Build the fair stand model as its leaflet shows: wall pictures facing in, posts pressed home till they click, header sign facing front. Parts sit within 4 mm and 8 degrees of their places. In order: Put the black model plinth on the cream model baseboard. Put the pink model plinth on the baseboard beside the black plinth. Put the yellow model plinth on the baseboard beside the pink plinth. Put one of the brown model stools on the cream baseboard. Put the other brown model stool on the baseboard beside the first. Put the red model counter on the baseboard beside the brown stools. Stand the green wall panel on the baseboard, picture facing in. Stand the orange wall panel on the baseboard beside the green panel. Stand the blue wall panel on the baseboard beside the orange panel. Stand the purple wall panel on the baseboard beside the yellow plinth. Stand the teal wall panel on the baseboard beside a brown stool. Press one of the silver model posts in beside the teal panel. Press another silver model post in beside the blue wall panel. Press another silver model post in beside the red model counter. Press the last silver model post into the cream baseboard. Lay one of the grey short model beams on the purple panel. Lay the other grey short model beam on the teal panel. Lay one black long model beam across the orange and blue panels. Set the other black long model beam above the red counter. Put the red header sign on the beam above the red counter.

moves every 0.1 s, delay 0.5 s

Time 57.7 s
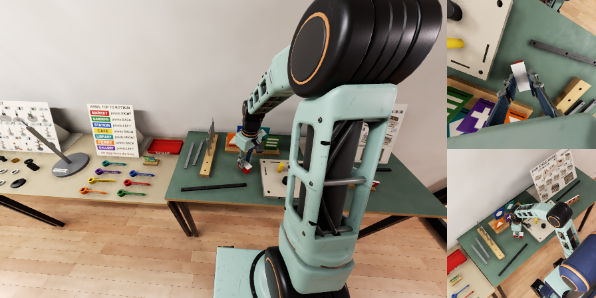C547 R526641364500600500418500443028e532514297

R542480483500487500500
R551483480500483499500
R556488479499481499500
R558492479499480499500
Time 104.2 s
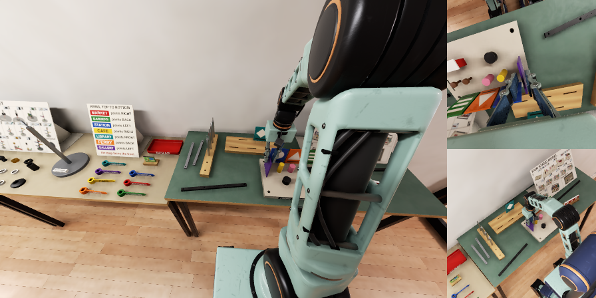C547 R553629360500600500400500509020e532510290

R500482500500499500505
R499472501500497500500
R498466504500493500500
R499463516500485500500
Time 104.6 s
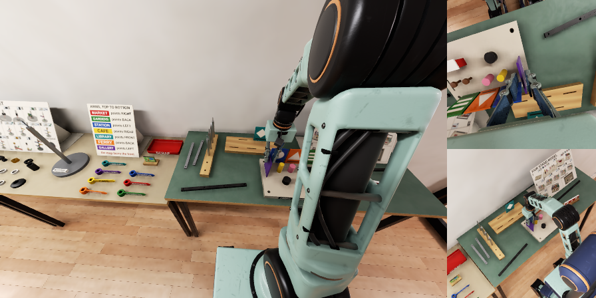C547 R553629360500600500400500509020e532510290

R501464527499477500500
R502470538499471500500
R502476546500466500500
R501484548500464500500
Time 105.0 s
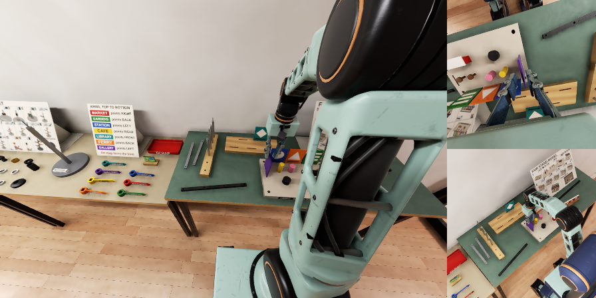C547 R553620361500600500400500506025e533509286

R500491547500464500500
R502499547500464500500
R505507546501464500500
R505515546501464500500
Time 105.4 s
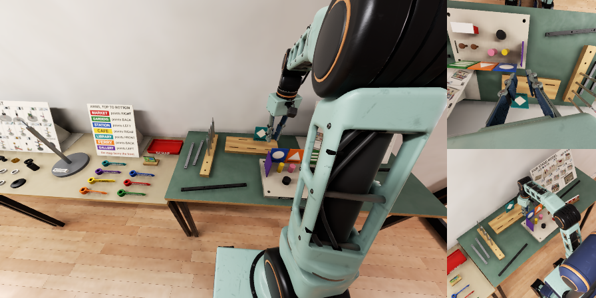C547 R553604376500600500407500463025e534512293

R504521544501466500500
R503528538501471500500
R502531529501477500500
R500527518501485500500
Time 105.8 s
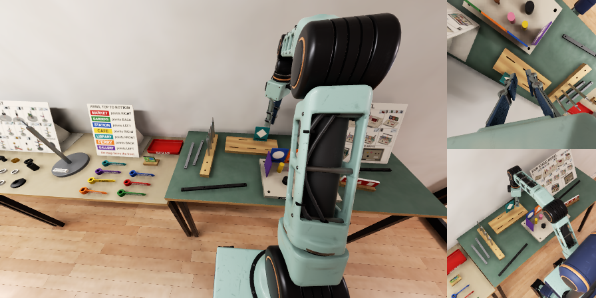C547 R554602394501600499434500425025e536519306

R499521509501491500500
R499511503
R499504501501499500500
hold
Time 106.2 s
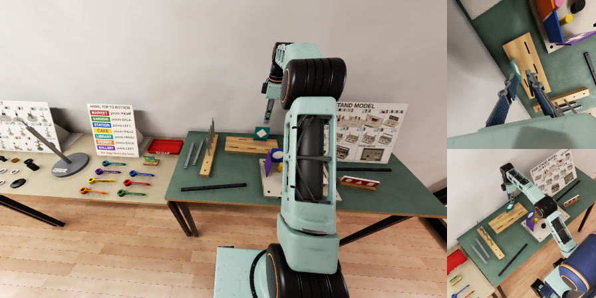C547 R556611410501600499475499403025e541534323

hold
R500511501
R500522502
R499526502
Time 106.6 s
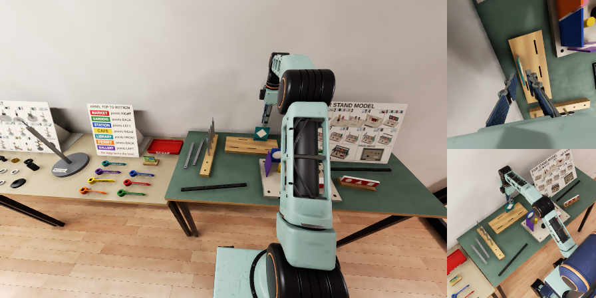C547 R556619414501600500487500401025e542540328

R499520501
R499510501
R500503500
hold
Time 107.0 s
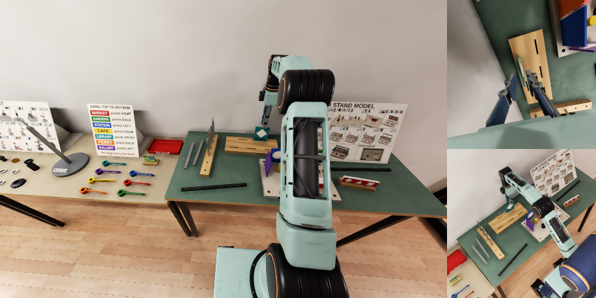C547 R556622415501600500487500401025e542540328

hold
hold
R500500500500500500475
hold
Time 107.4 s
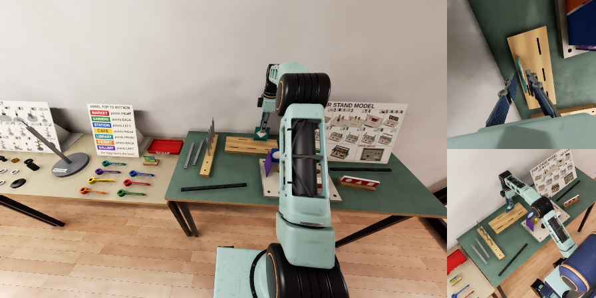C547 R555629415501600500487500401025e542542330

hold
hold
hold
hold
R500497500
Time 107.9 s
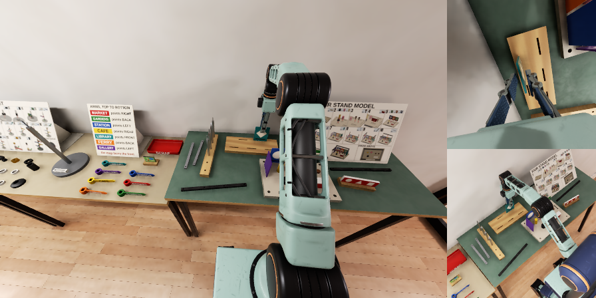C547 R555629415501600500487500401022e542542330

R500492501
R500486501
R500484500
R500486500
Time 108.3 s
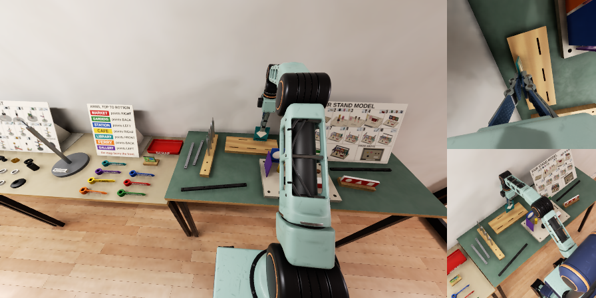C547 R555629415501600500487500401004e542542330

hold
hold
hold
hold
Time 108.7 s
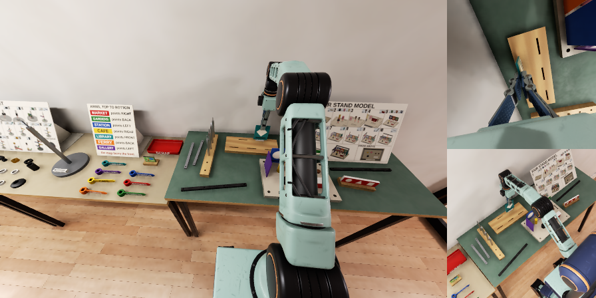C547 R555625415501600500487500401004e542541329

R503492497500501500500
R506483494500504500500
R513475487500507500500
R521472480500511500500e502479483
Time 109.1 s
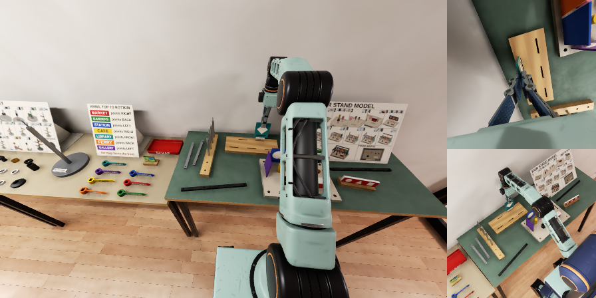C547 R555622415501600500487500401004e542541329

R528472471500515500500
R533473465499520500500
R536475459499523500500
R537477455499525500500
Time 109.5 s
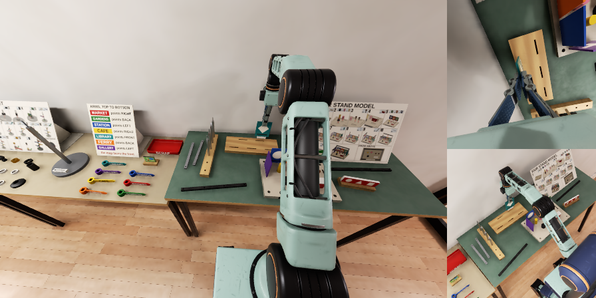C547 R557619414501600500484501401004e543539328

R535477453499527500500
R535478453499529500500
R536481454499529500500
R539485454499529500500
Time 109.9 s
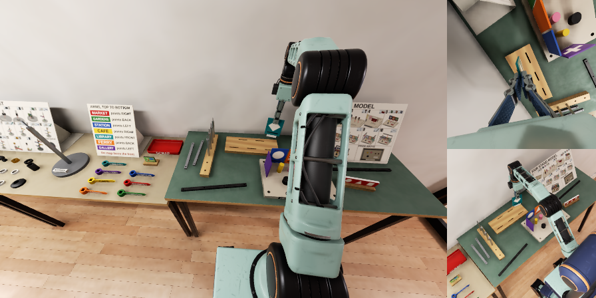C547 R568607402501600501463501407004e544528318

R542492456499529500500
R544501459499527500500
R546513467499526500500
R545524477499524500500
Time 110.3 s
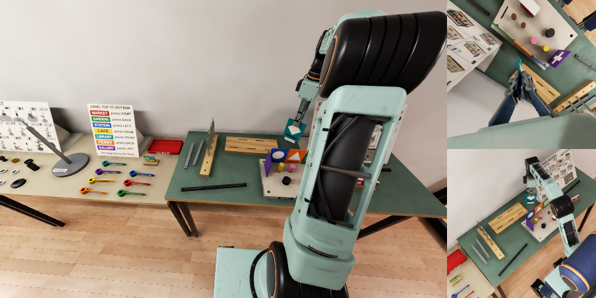C547 R583597382501600501429501430004e546517302

R540536486499521499500
R535544491500519499500
R525545496500516499500
R515540499500511499500e506512516
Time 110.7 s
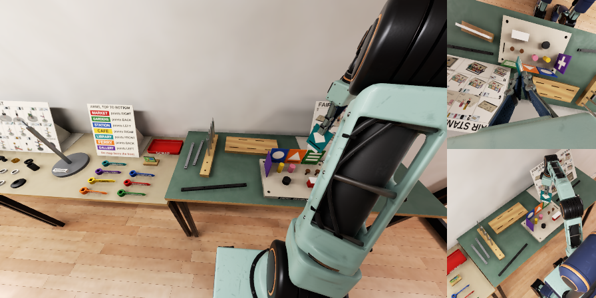C547 R601593363500600500406500466004e548512293

R505532500501506499500
R500522500
R499511499
hold
